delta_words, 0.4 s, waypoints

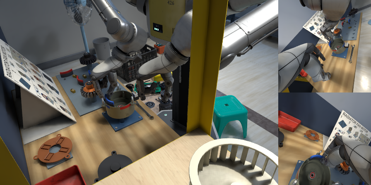R -158 453 652, -7 99 -8, -97 -9 -22, 0, tips 17 42 134, 18 58 135, 7 49 68, -11 47 60. L 11 387 539, 0 100 0, 98 0 -19, 31, tips 13 -18 134, 16 -83 135, 7 -47 80, -11 -44 71. Base. Camera 553, -5 56 82, 100 8 0

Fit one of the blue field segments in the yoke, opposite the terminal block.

R down 5t501516494i503483493m500499500r500499500 L right 0 close 1t500500500i500500500m499501500r500501499
